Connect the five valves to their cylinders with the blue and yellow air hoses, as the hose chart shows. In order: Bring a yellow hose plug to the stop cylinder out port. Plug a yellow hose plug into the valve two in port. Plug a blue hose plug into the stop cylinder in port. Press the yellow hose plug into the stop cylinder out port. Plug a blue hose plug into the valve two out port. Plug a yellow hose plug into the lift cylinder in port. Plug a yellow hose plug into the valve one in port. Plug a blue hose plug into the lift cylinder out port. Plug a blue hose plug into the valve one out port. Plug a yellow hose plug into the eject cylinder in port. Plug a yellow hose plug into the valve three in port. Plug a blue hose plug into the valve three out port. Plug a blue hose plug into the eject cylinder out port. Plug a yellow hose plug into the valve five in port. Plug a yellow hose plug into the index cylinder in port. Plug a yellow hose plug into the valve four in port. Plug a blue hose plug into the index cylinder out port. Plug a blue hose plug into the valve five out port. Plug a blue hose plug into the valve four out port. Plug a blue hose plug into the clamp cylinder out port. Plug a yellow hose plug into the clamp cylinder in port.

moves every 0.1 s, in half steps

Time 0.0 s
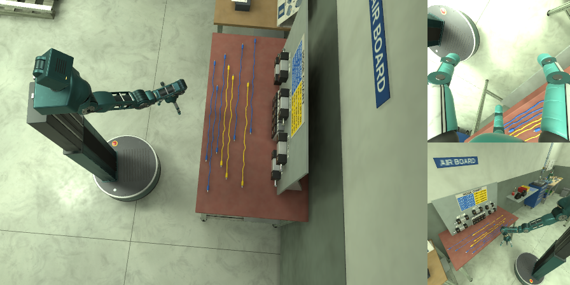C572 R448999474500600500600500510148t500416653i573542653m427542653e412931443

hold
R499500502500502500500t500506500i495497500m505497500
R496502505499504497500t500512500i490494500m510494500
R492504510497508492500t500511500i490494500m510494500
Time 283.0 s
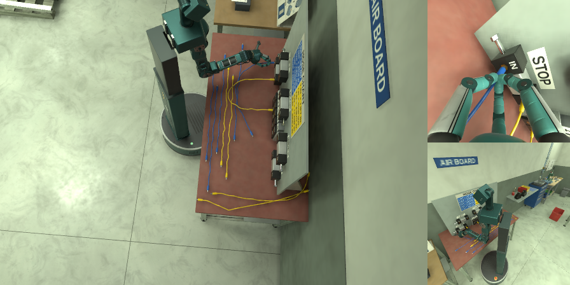C572 R608999556587550496521457412000t500490653i504502652m491505654e500986523

R513502499
R518502498
R520502497
R523502496
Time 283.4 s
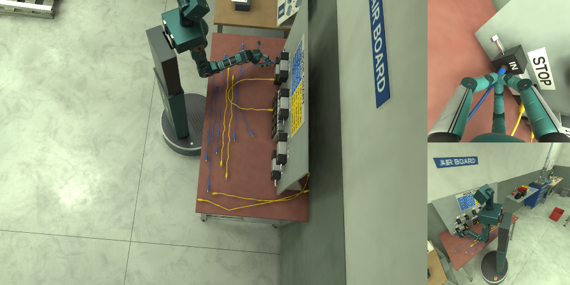C572 R609999556587550496521457412000t500490653i504502651m491505654e501986523

R526502495
R527502496
R528500494
R530500495
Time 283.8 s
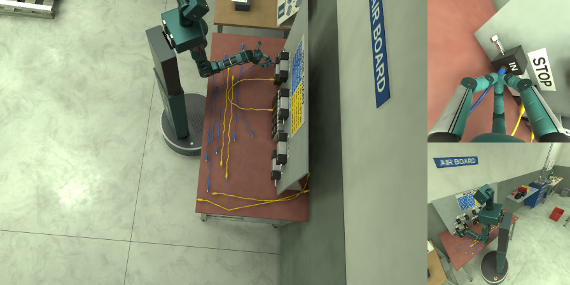C572 R610999556586550496521457412000t500490653i504502652m491505654e502986524

R533502493
R535502494
R533504493m512493494
Rt500510496i491495495m513492493
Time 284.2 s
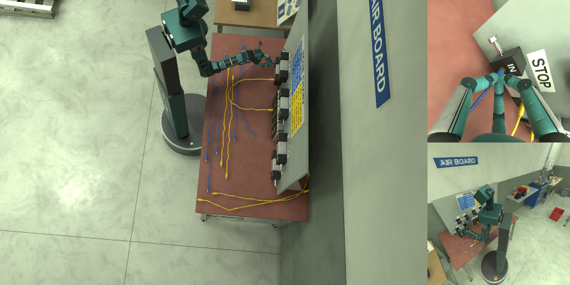C572 R611999556586550496521457412000t500490653i504502652m490506654e503986524

Rt500511495i490494494m514492492
Ri489494493m515491491
Rt500512494i489493492m517490490
Rt500513494i488493492
Rt500514493i487492491m519489489
Rt500515493i486492490m520489488
Rt500516492i485491489m521488487
R528504494t500517492i484491489m522487486
R519504495t500517491i483490488m523487485
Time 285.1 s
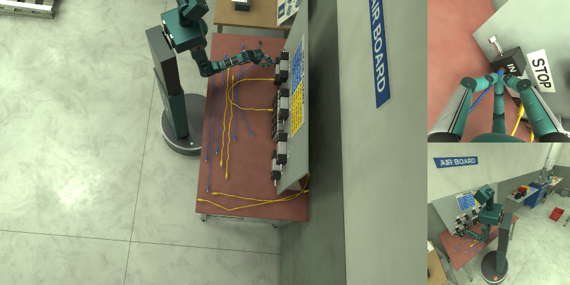C572 R611999556586551496521457412000t500490653i503502651m490506654e503986524

R510502497t500518490i482490487m524486484
R510504497t500519490i482489486m525486483
R510504497t500520489i481489485m525485482
Rt500521488i480489484m526485481
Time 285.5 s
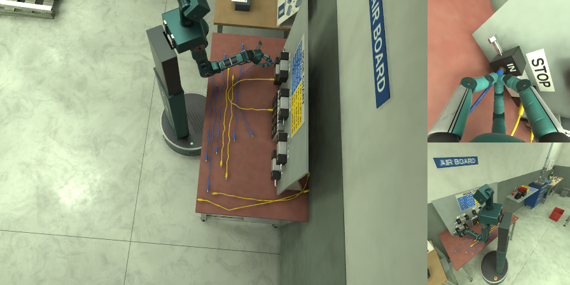C572 R611999556587550496521457412000t500490653i502501651m491505654e502986524

Rt500522488i479488483m527484480
Rt500522487i478488482m528484479
Rt500523486i478487481m529483477
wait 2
R505504498
R501504498
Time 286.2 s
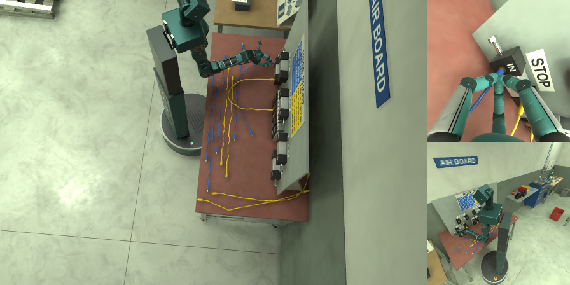C572 R610999556587549496520457412000t500490653i502501651m491505654e502986524

hold
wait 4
Rt500521488i480489484m527485480
Rt500509494i494496493m514492489
Rt500495499i509505500m498501497
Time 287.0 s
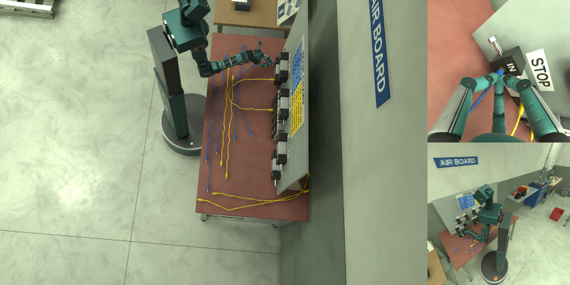C572 R610999556587549496520457412000t500490653i502501651m491505654e501986523

Rt500490500i515509502m492504499
Rt500489501m491505500
Rt500490501
Rt500496500m497502500
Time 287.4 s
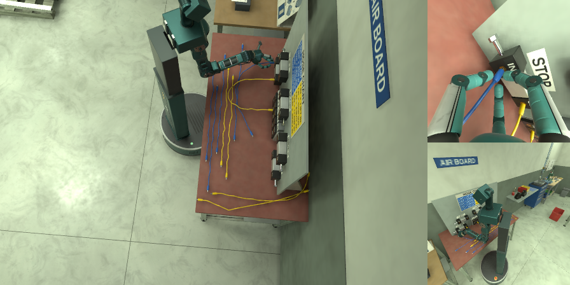C572 R611999556587549496520457412023t500479653i516509652m483510653e501986523

Rt500501500
hold
hold
R500502500
R502506501
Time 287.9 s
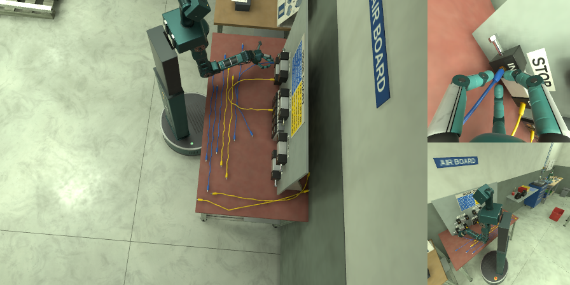C572 R611999556587549496520457412023t500480653i517510653m483510652e501986523

R504508501
R508506501
R508504501
R509502499
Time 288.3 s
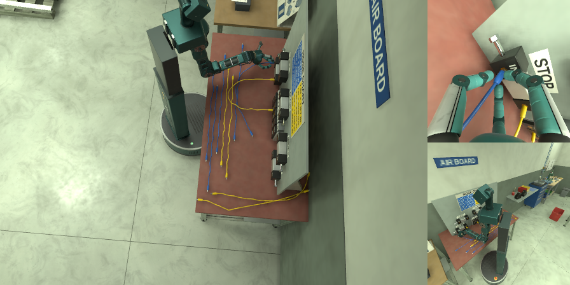C572 R612999556587549496520456412023t500480653i517510653m483510652e502986524

R507502498
R504500500
hold
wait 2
R492498499
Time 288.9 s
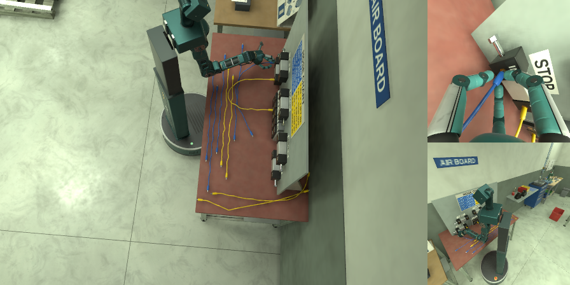C572 R613999556587549496520457412023t500480653i517510653m483510652e503986524

R483498500t500503500i497498500m502499500
R480498501t500503499i497498499m502499499
R482498502t500506497i492496496m507496497
Rt500501500i499499500m501500500
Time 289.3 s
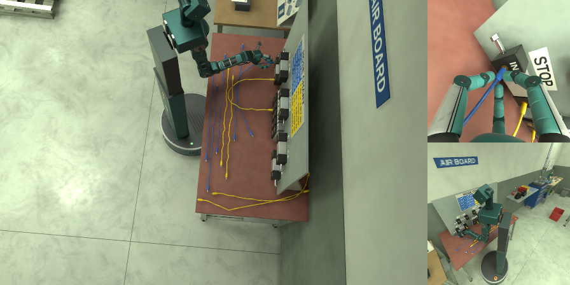C572 R609999556587549496520457412017t500484652i514508652m485509651e500986523

Rt500503499i496497498m504498499
Rt500506498i493496497m507496497
R500500500t500502501i498499501m501499501
Rt500502501m500500502
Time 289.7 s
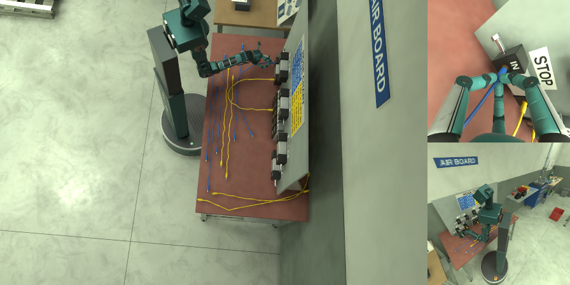C572 R609999556587549496520457412007t500487651i509505650m490506650e500986523

Ri505503503m500500503
Rt500502499i498499499m502499499
Rt500506497i492496496m507496496
Rt500506497i490494495m508495495
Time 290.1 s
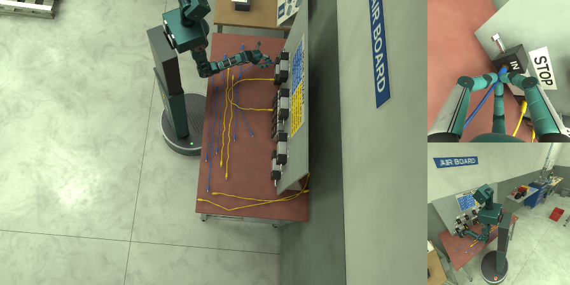C572 R609999556587549496520457412006t500489651i509505651m490506651e500986523

Rt500504498i494496497m505497497
Rt500504499
hold
hold
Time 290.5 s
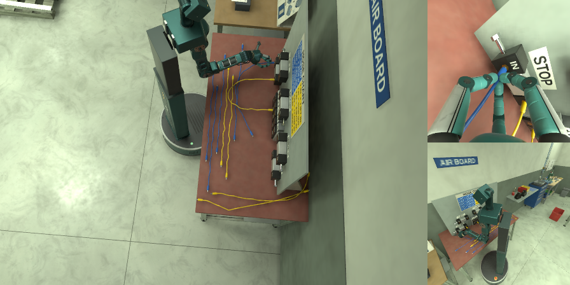C572 R609999556587549496520457412006t500489652i509505651m490506651e500986523

hold
R505502498
R508500497
R507500498
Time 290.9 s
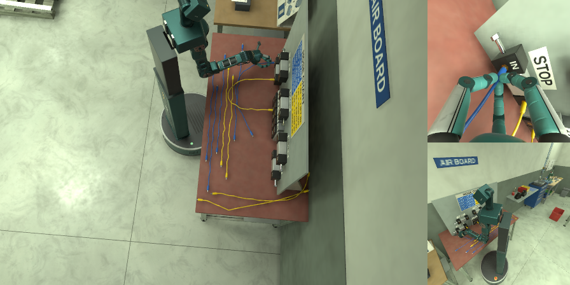C572 R609999556587549496520457412005t500489652i509505651m490506651e500986523

hold
R507502498
hold
hold
R511500500
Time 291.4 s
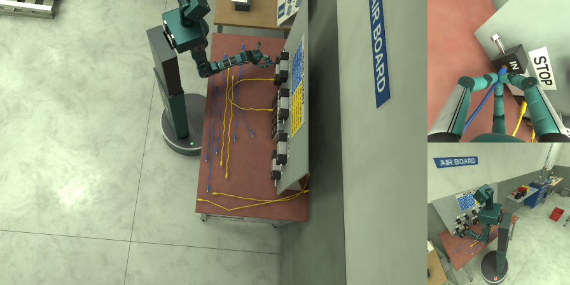C572 R609999556587549496520457412006t500489652i509505651m490506651e500986523

R513500499
hold
hold
hold
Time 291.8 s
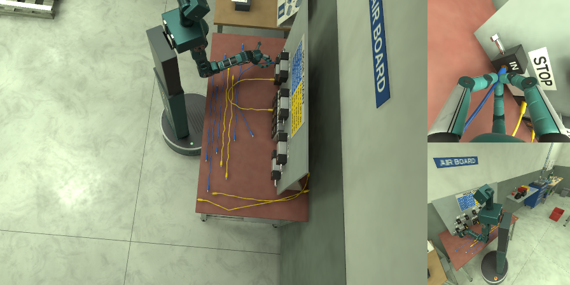C572 R609999556587550496521457412005t500489652i509505651m490506651e501986523

hold
hold
R513500499
R513498499
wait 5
R513498499
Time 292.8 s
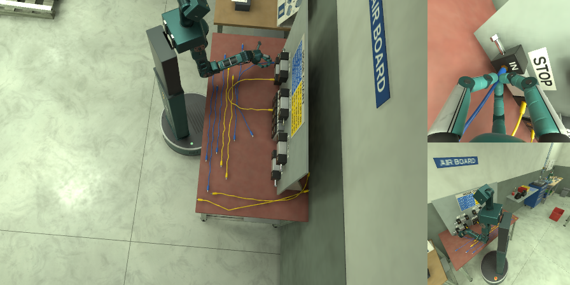C572 R610999556587550496521457412005t500489651i508505651m490506651e501986523

hold
hold
R513498499
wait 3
R515498500
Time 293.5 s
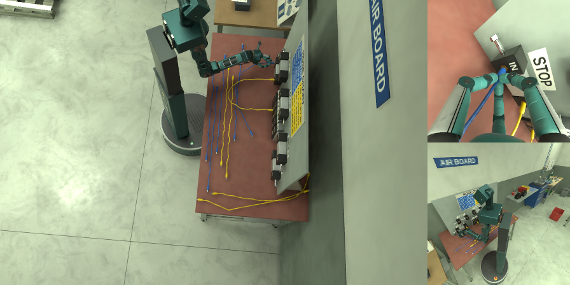C572 R610999556587550496521457412005t500489651i508505651m490506651e501986523

R520496499
hold
hold
hold
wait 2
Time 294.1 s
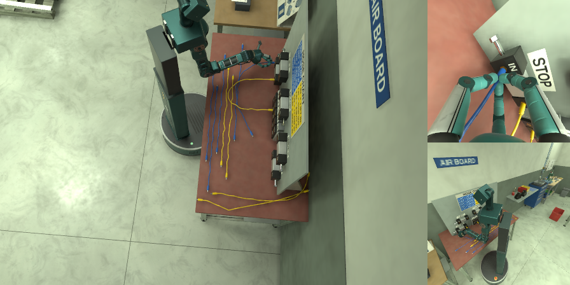C572 R610999556586550496521457412005t500489651i508505651m490506651e502986524

hold
R518498498
R520496497
hold
R520498499
hold
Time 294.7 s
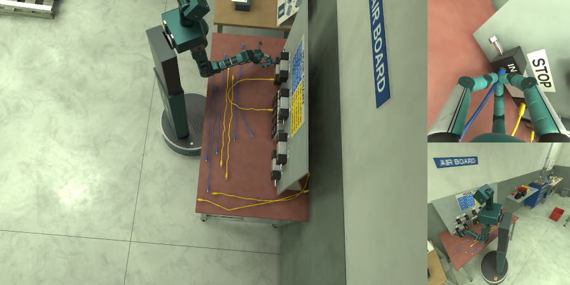C572 R611999556586550496521457412005t500489651i508504650m490506651e502986524

hold
hold
hold
R507498498
R501498498
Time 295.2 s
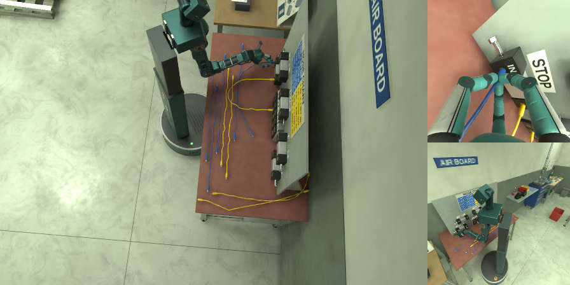C572 R611999556587550496521457412005t500489652i508505651m490506651e502986524

R498498499
R494498500
hold
hold
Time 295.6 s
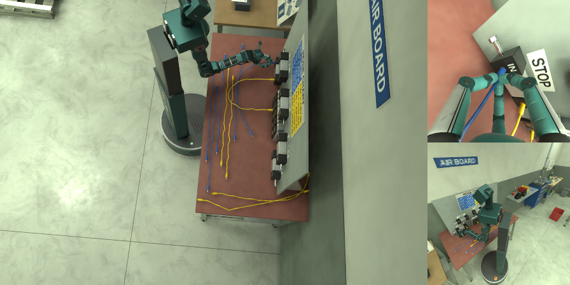C572 R610999556587549496520456412005t500489652i507504650m490506651e501986524

R497498501
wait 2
Rt500502498i499499499m503498498
Rt500497500i504502501m499501500
Rt500494501i507504502m496502501
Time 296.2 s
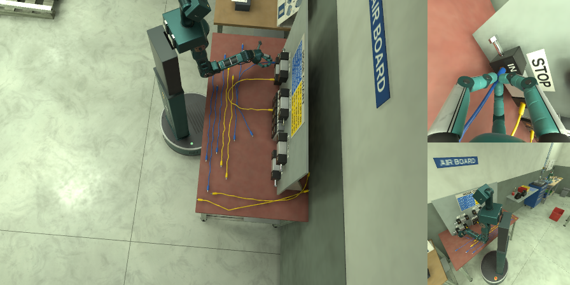C572 R610999556587549496520456412006t500488652i508504650m489506651e501986524

Ri507504502m496503501
hold
R500498500
R498496499
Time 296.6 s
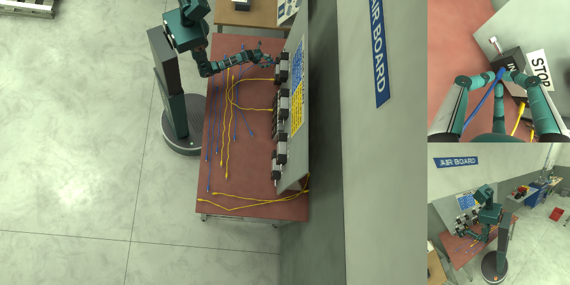C572 R610999556587549496520457412017t500483653i514508652m485509652e501986523

R494490500
R483474493
R475462486
R479466472
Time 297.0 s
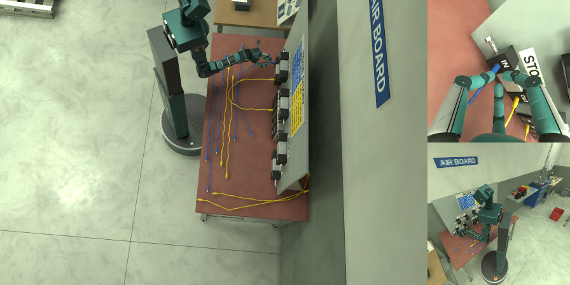C572 R607999555587549496520456412018t500483653i515508652m485509653e499986523

R486478460
R489490440
R491498425
R492500417502500501500
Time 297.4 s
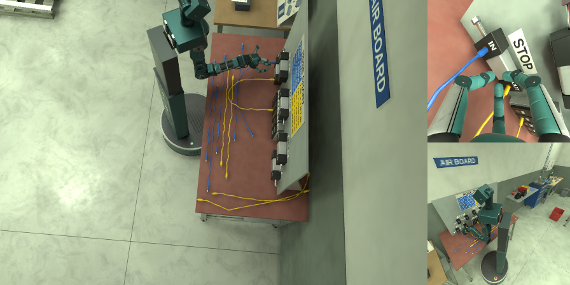C572 R604999541587550496521457412018t500483653i515508652m485509653e495987521

R493498420
R495496431
R495502447
R501512460
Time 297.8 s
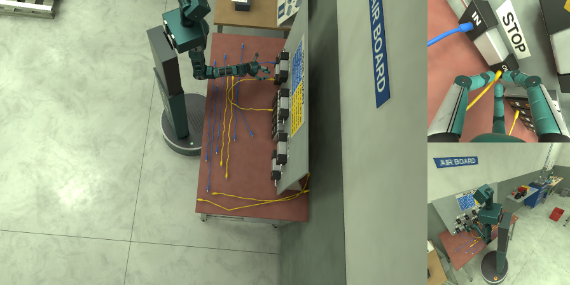C572 R603999528587550497521458412018t500483653i515508652m485509653e493987519

R505524470
R510528480
R513530490
R510524495
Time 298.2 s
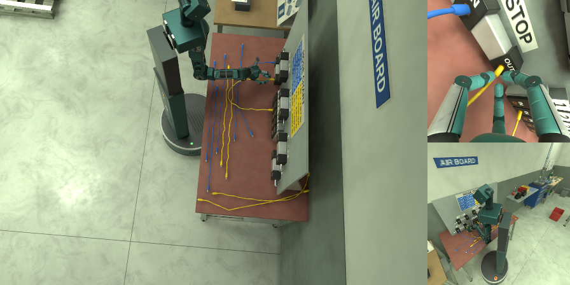C572 R605999524587550496521457412018t500483653i515508652m485509653e494987519

R507518498
R503512499
R503508499
hold
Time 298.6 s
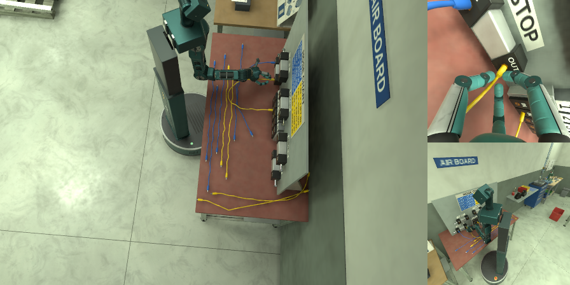C572 R606999524587550496521457412018t500483653i515508652m485509653e494987519

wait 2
R501500503t500505500i496498500m504497500
R505500504
R509500504i496498500m504497500
R510500502t500504498i495497498m505497498
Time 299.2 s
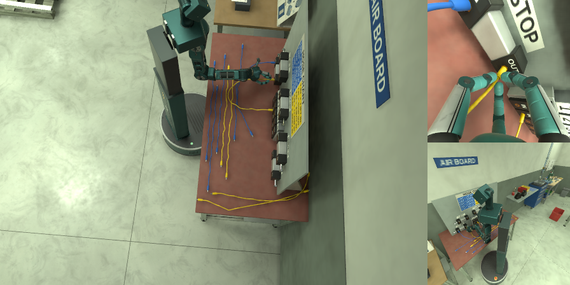C572 R607999524587550496521457412010t500487653i511507653m488507653e495987519

R511500500t500501500i499499500m501499500
R511500500
R511498500
R511500500
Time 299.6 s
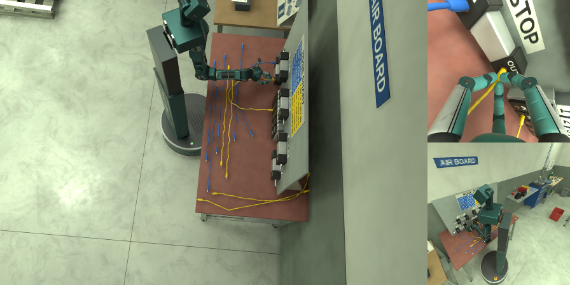C572 R608999524586550496521457412008t500487653i510506652m489506653e497987519

R509500499t500501499
hold
Rm502499500
Rt500502499m502499499
Rm503498499
Rt500503499
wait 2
R507500498m503498498
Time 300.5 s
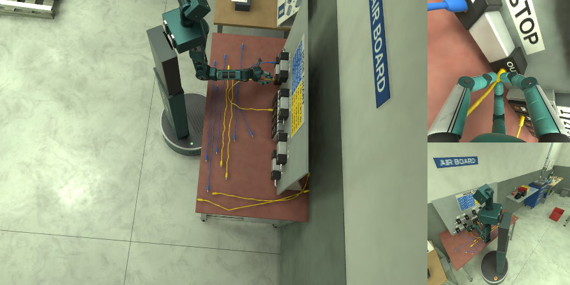C572 R609999524586550496521457412009t500487653i510506652m489507653e498987519

R509500499t500504498m504498498
R509498499
R509498499
hold
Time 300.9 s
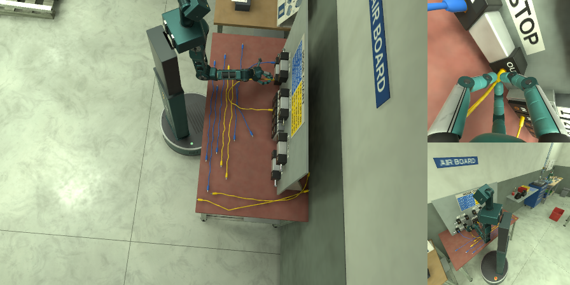C572 R609999524586550496521458412008t500487653i510506652m489507653e498987519

Rt500504499m504497498
hold
Rm505497498
Rt500505498
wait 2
R513500499m506497498
R516500498t500505498
R516498498
Rm507496497
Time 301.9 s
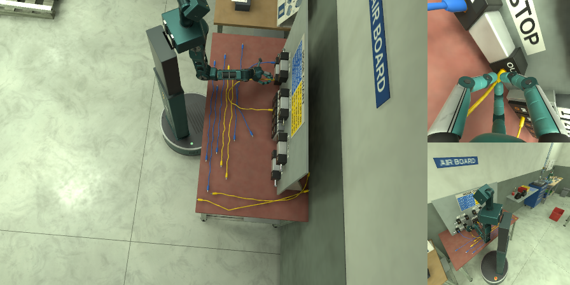C572 R609999524586551496521458412008t500488653i510506652m489507653e499986519

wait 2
Rt500506498
Rm507496497
hold
Rm508496497
Rt500503498i503501500m505497497
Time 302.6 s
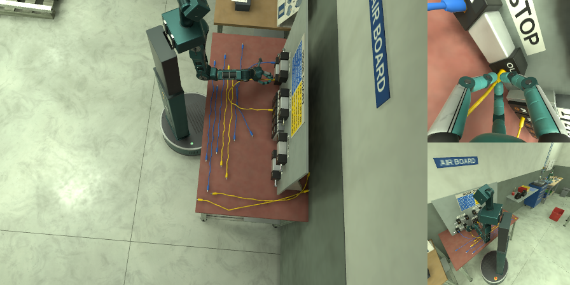C572 R610999524586551496521458412008t500488653i510506652m489507653e499986519

R512498498t500500498i504502500m503498497
R510498497
R503498499t500500498m502499497
R496496500t500500499m502499498
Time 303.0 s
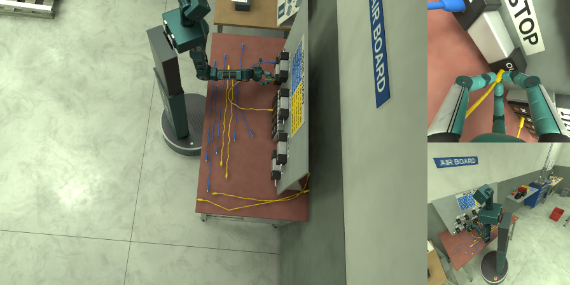C572 R610999524586550496521458412012t500486651i513508652m488507651e499986519

R485490500t500500499m501499499
R475484503
R469470503t500499501m499501501
R467458502t500498502m497502502
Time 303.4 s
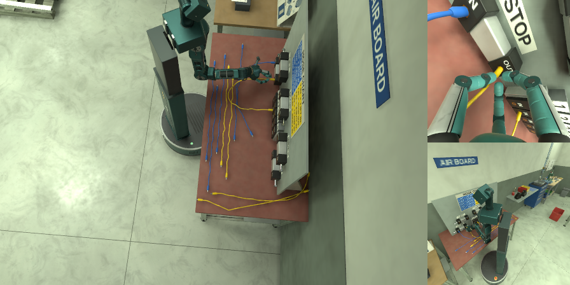C572 R606999524587550496521457412012t500486651i514508652m489506651e495987519

R466460493499502502500
R467470481499506502500
R467478459501512503500
R464482439500518504500
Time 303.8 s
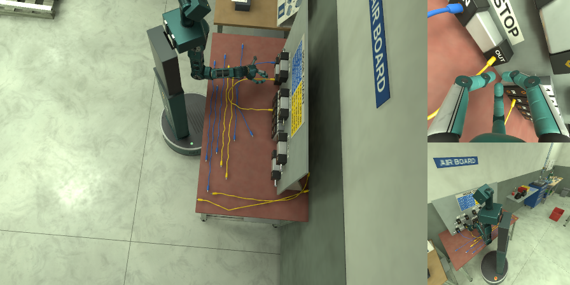C572 R598999518585551491516458411015t500484653i514508652m487508652e490987520

R463484419500524504500
R464486406500528504500
R468488401500530504500
R470492402500532504500
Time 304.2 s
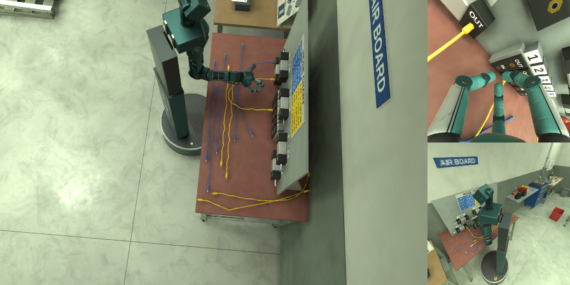C572 R590999498580554475500459409015t500484653i514508652m487508652e487987520

R470494411499532504500
R471496420499530504500
R472502429499532502500
R473508431500536500500
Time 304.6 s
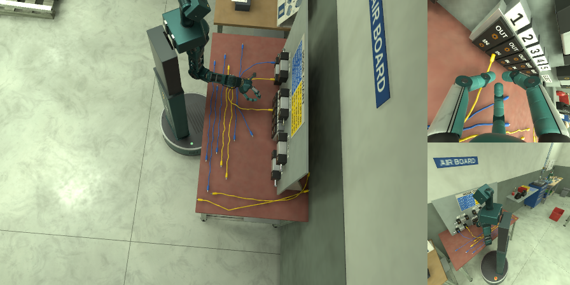C572 R584999481572556458480459411015t500484653i514508652m487508652e487987521

R472516433500538500500
R475520432499540502500
R478524436499538502500
R481526439498536499500
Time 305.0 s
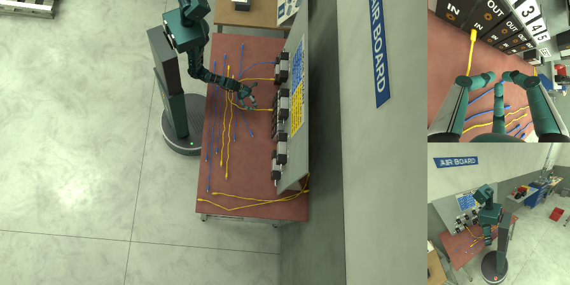C572 R579999468559556442459459419015t500484653i514508652m487508652e486987522

R482526441498532499500
R483528446498528499500
R485528451498524499500
R489532457498520499500
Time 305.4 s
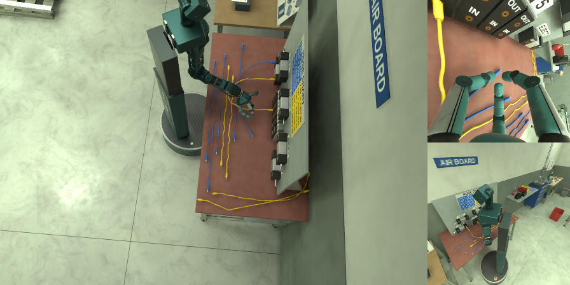C572 R575999455544555429442458430015t500484653i514508652m487508652e487987521

R492536460498516499500
R492538465498514499500
R494536472498512499500
R495534479500508500500
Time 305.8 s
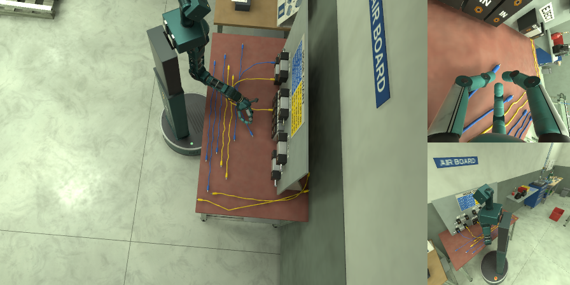C572 R573999448538554425435458437015t500484653i514508652m487508652e488987521

R498526484500504500500
R498516488
hold
hold
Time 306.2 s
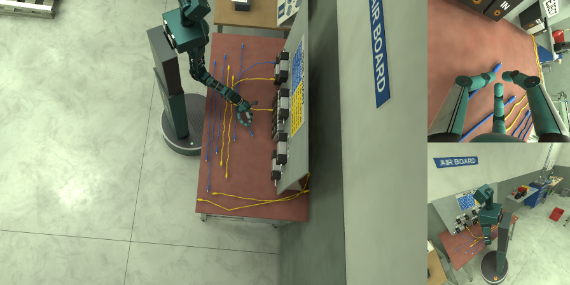C572 R573999446537554424434458438015t500484653i514508652m487508652e489987520

hold
R501502498500502500500
R503506493
R505512487501502498500
R507518481501504498500
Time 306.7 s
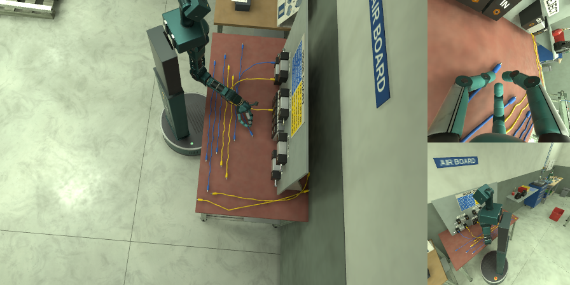C572 R573999444536554424433458438015t500484653i514508652m487508652e490987519

R508520480
R506520479500502500500
R505520481
R505520487
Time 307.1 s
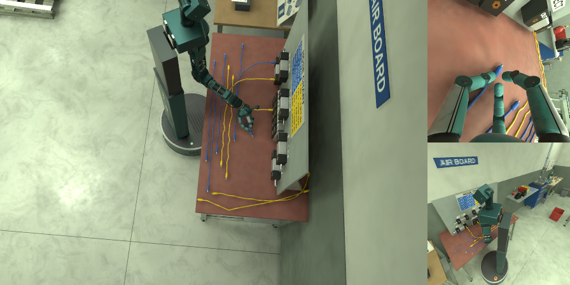C572 R575999440535554424432459440015t500484653i514508652m487508652e493987517

R504514491
R502512494
R501508496
hold
